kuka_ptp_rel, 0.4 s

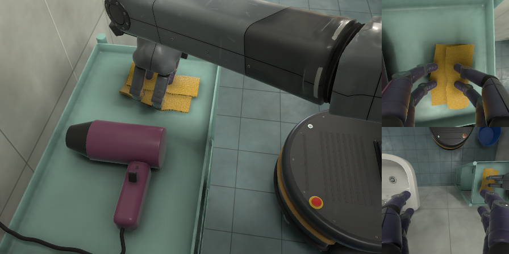R joints 113 30 -93 85 109 -100 -34, 679 -91 1123, 0 0 -100, 0 100 0, 151, tips 22 -87 176, 22 87 176, -22 87 176, -22 -87 176. L joints 90 54 -101 86 -90 66 -65, 690 222 831, 20 -11 -97, -13 -99 8, 33, tips 22 26 176, 22 -26 176, -22 -29 175, -22 31 176. Torso joints 568. Camera 538 698 1356, 9 -58 -81, -99 -15 -1

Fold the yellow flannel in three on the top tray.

L: PTP_REL {A1 0.32, A2 -0.66, A3 -0.27, A4 -0.29, A5 -0.92, A6 0.66, A7 2.81}
L: GRIP(47.5)
L: SET_thumb({thumb_x 0.0, thumb_y 6.2, thumb_z 0.0})
L: SET_index({index_x 0.0, index_y -5.8, index_z 0.1})
L: SET_middle({middle_x 0.0, middle_y -7.0, middle_z -0.2})
L: SET_ring({ring_x 0.0, ring_y 5.8, ring_z -0.3})
